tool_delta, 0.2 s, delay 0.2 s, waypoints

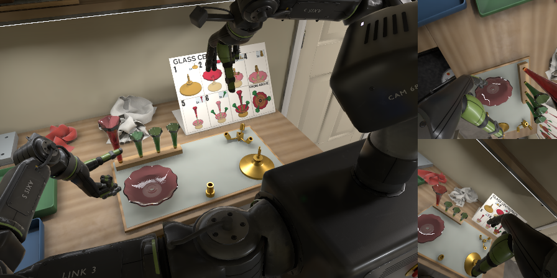R 28 312 617, 0 100 0, -39 0 92, 96, tips 15 -12 123, 23 106 124, 6 106 125, -10 40 66, -21 39 60. L -253 551 536, 68 32 66, 22 -95 23, 96, tips 15 12 123, 23 -106 124, 6 -106 125, -10 -40 66, -21 -39 60. Base. Camera 700, 0 63 77, 100 0 0

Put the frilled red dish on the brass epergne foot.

R500499500500500500500t500500500i500500500m500500500r500500499l501500500 L499463464528488507500t500500500i500500500r500500500l500500500 B500500500
